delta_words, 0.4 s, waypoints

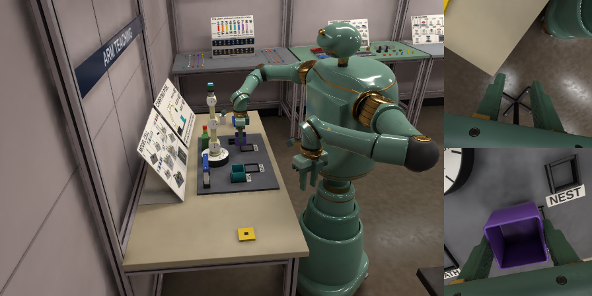R 59 793 1489, -1 100 0, 5 0 100, 58. L 262 677 910, 1 100 0, 89 -1 45, 33. Base. Camera 1727, -2 50 87, 100 5 0

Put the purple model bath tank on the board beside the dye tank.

R right 43 down 3 near 137 ccw 4 close 8 L right 0 B500500500
